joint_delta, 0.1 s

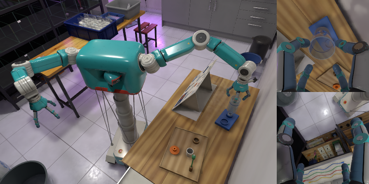R joints 95 50 -65 85 -78 104 147, 494 -189 354, 0 0 -100, 0 100 0, 126, tips 0 -73 123, 72 0 123, 0 72 123, -72 0 123. L joints 73 134 -117 71 -55 69 16, 40 802 217, 0 0 -100, 23 97 0, 67, tips 0 40 122, 41 0 123, 0 -40 123, -40 0 122. Torso joints 510. Base. Camera 930 525 1083, -66 -26 -70, -27 96 -10

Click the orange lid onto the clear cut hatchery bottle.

R501500500499500500500500m500500500r500500500 L486527570586454514556502t500501501i501500500m500499500r498500501 B500500500
